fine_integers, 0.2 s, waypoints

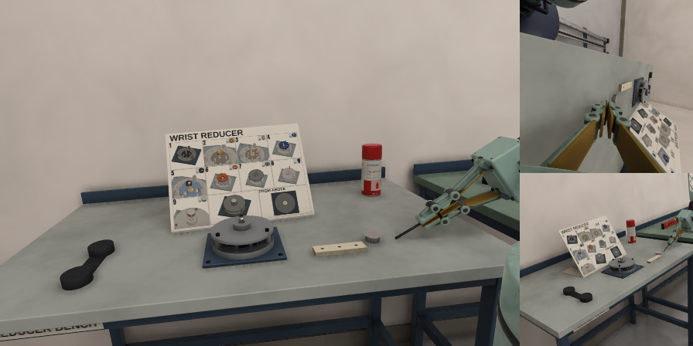R -17 -434 54, 80 -15 -57, 56 -11 82, 4. Base. Camera 428 221 367, -8 -97 -25, -99 9 -6
-1652,-43415,5435,17706,14561,7646,359,0,0,0

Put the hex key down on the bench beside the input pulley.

-1622,-43423,5455,17721,14655,7526,2159,9,-4,-2
